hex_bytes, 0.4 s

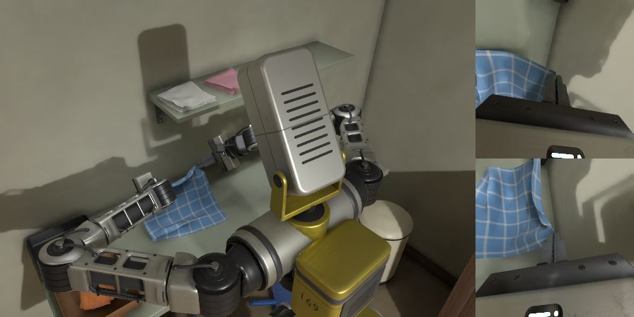R -122 771 994, -82 56 12, -44 -75 49, 2. L -289 778 858, -47 59 65, -38 -81 45, 2. Base. Camera 917, 0 60 80, 100 0 0

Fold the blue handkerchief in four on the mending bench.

6908689FA7F07AC7A5FFF80A824A57800800800FFF800800800
